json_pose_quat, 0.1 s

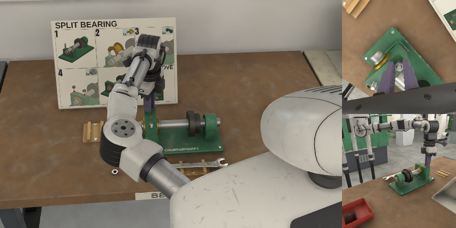R 865 -9 1000, 0 0 -100, 69 -72 0, 16. Camera -80 343 1908, 67 -30 -68, -39 -92 3
{"arm": {"position": [0.865, -0.009, 1.000], "rotation": [0.000, 0.928, 0.372, -0.001], "gripper": 0.016}}

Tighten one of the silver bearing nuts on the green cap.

{"arm": {"position": [0.865, -0.009, 1.001], "rotation": [0.000, 0.992, 0.128, -0.001], "gripper": 0.000}}
